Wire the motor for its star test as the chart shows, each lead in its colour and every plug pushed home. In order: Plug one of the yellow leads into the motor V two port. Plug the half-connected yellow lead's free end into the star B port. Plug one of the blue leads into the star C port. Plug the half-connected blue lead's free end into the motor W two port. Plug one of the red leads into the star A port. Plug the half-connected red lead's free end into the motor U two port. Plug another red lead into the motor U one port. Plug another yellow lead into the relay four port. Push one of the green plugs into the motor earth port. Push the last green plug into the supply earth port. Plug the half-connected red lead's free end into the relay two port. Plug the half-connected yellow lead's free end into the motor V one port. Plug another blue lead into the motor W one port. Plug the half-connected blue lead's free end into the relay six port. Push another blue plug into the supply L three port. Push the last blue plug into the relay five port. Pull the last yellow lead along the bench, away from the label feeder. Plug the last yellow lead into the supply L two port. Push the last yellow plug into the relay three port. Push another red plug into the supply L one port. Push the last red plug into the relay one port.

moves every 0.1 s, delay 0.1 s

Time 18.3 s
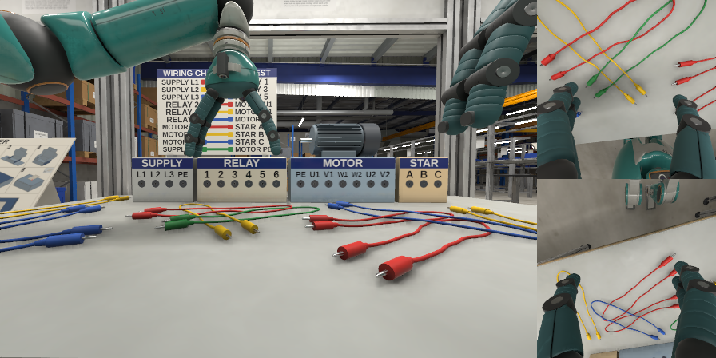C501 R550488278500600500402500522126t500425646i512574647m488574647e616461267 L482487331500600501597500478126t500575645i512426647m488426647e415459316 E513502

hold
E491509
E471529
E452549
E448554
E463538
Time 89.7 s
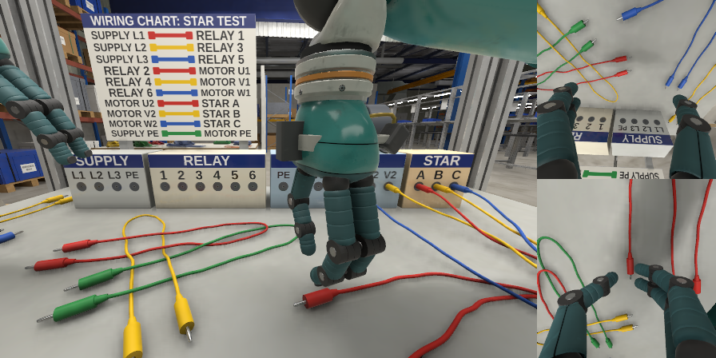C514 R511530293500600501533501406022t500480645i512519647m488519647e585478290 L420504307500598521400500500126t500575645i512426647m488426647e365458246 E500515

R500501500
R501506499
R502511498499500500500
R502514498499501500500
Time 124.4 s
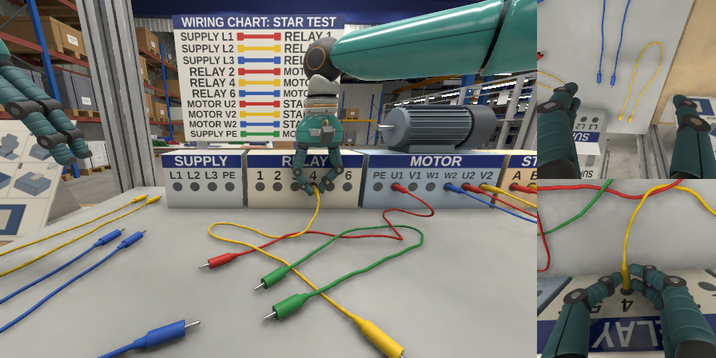C514 R523530348500600505400500502007t500487645i512511646m488511646e575474293 L420504307500598521400500500126t500575645i512426647m488426647e365458246 E500515

R500500500t500510496i500492497m500492497
R500501499t500503499i500497499m500497499
R501503496504497500500t500499500i500501500m500501500
R501504494508495500500t500498500i500502500m500502500
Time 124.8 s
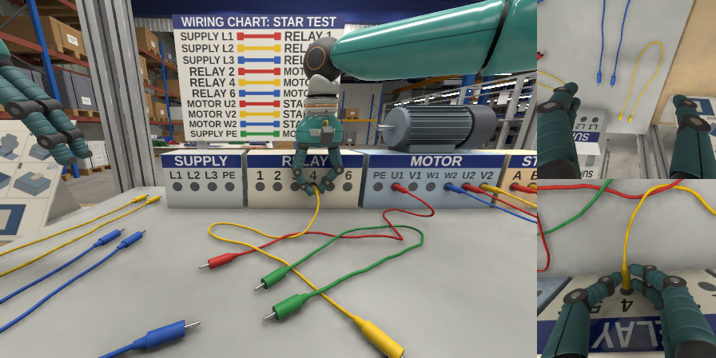C514 R523530348500600506400500502008t500486645i512511646m488511646e576474293 L420504307500598521400500500126t500575645i512426647m488426647e365458246 E500515

R501503494506496500500m500502500
hold
R500500500
Rt500501500
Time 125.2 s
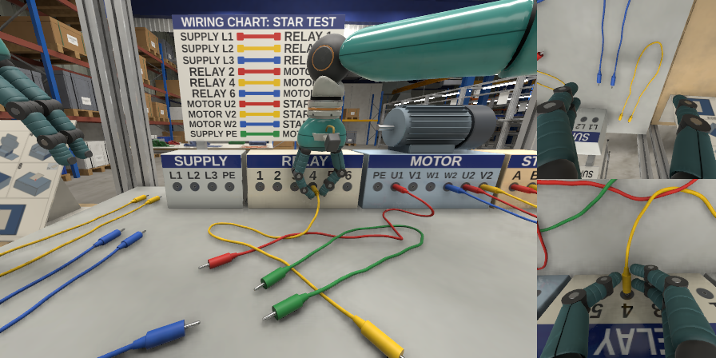C514 R523531346500599513400500497012t500485645i512513646m488514646e580475291 L420504307500598521400500500126t500575645i512426647m488426647e365458246 E500515

Rt500503500i500497500m500497500
R500499500499499500500t500504500i500496500m500496500
Ri500496500m500499500
R500499501499500500500t500499500i500500501
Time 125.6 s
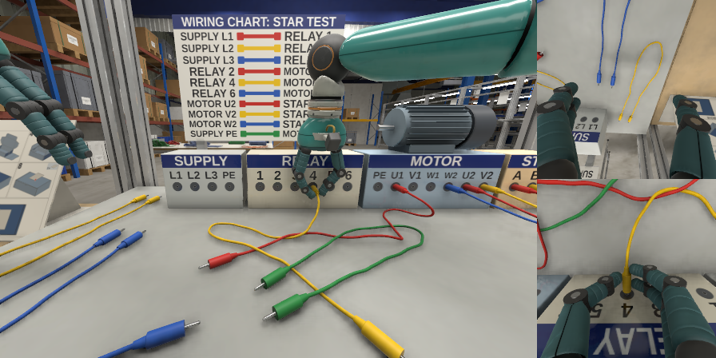C514 R523530346500599512400500496009t500486645i512511647m488513647e580475291 L420504307500598521400500500126t500575645i512426647m488426647e365458246 E500515

Rt500509496i500493497m500493497
R500499501499500500500t500518491i500486493m500485494
R500499501499500500500t500525486i500480489m500480490
R500499502499500500500i500481491
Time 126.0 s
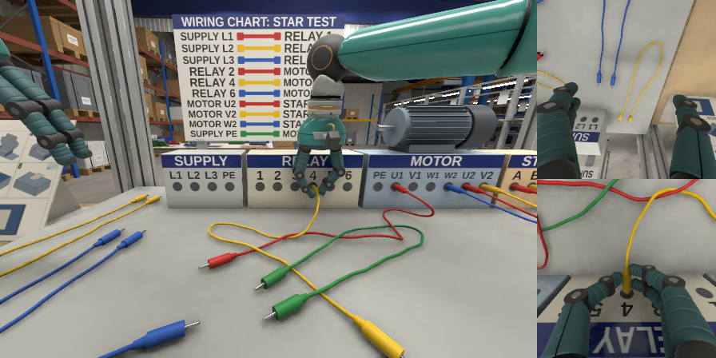C514 R523530346499599511400500496006t500488644i512510646m488512646e580475292 L420504307500598521400500500126t500575645i512426647m488426647e365458246 E500515

R500500503m500481491
R500500505
R501500506
R501500507t500523488
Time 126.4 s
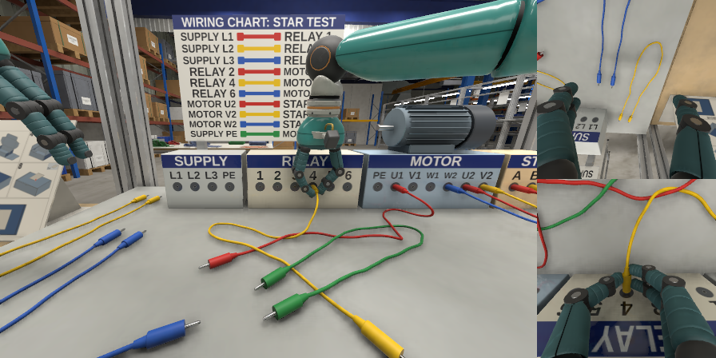C514 R523530347499600510400500496005t500488644i512510646m488511646e578475292 L420504307500598521400500500126t500575645i512426647m488426647e365458246 E500515

R500500508
R500499508
R501499508
hold
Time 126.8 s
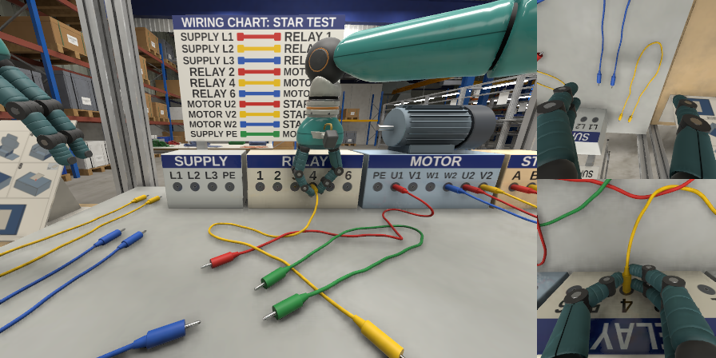C514 R523530348499600509400500496005t500488644i512510646m488511646e577475292 L420504307500598521400500500126t500575645i512426647m488426647e365458246 E500515

hold
hold
R500500502
R500500499i500482491
R500500499t500516492i500488494m500487494
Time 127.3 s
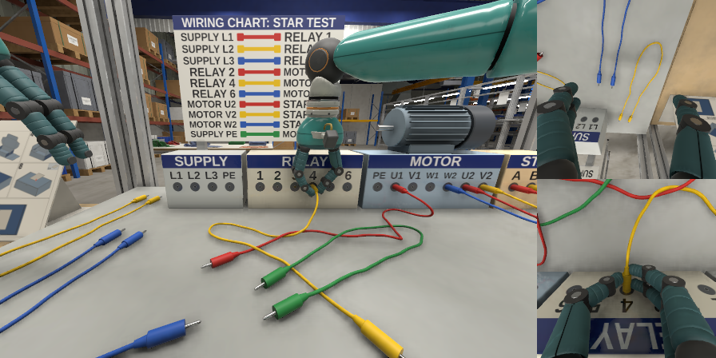C514 R523530348500600510400500496005t500488644i512510646m488512646e577475292 L420504307500598521400500500126t500575645i512426647m488426647e365458246 E500515

Rt500503498i500499498m500498498
Rt500494501i500507500m500505500
Rt500493502i500508501m500506501
Rt500493502i500508501m500506501
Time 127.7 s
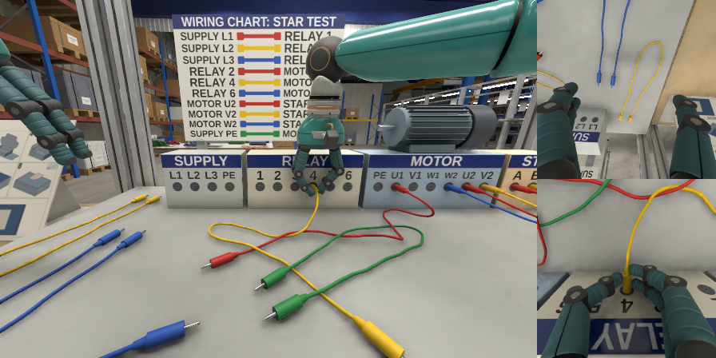C514 R523530348499599510400500496009t500487644i512512646m488513646e578475292 L420504307500598521400500500126t500575645i512426647m488426647e365458246 E500515

R500498499t500496501i500504501m500503501
R500489498t500499500i500501500
R499480495500498500500t500499500i500501500m500501500
R494480482499484500500
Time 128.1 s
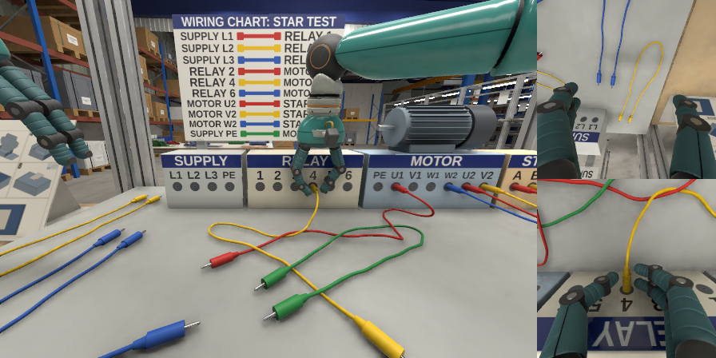C514 R523529347499599510400500496021t500481646i512518647m488518647e578474292 L420504307500598520400500500126t500575645i512426647m488426647e365458246 E500515

R489486468498468499500e512491497
R486494460498459498500
R486499459498457498500
R486502459497456498500
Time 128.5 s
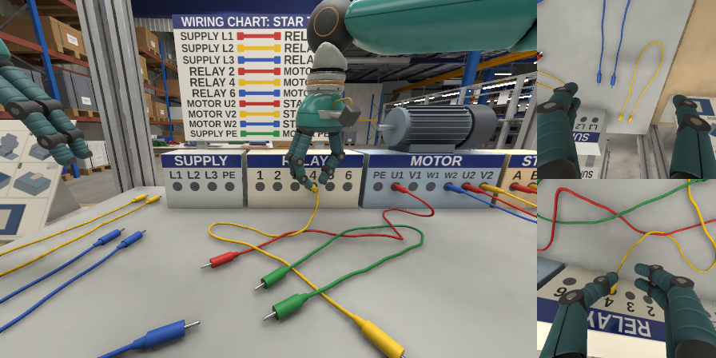C514 R519522336497600509409501458022t500480646i512519647m488519647e583471291 L420504307500598520400500500126t500575645i512426647m488426647e365458246 E500515

R485504459497456497500
R484505458498457497500
R485506459498457497500
R485507458498456497500e495501502
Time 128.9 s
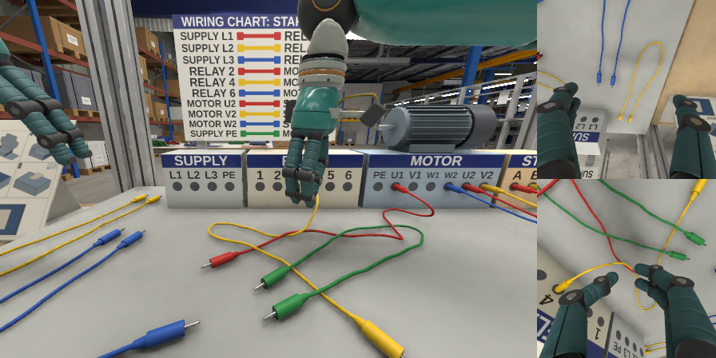C514 R513523318496600504453502412022t500480646i512519647m488519647e584472290 L420504307500598521400500500126t500575645i512426647m488426647e365458246 E500515

R485508458499457497500e492501503
R485510458500457497500e490503503
R486511461500458497500
R489511469499467498500
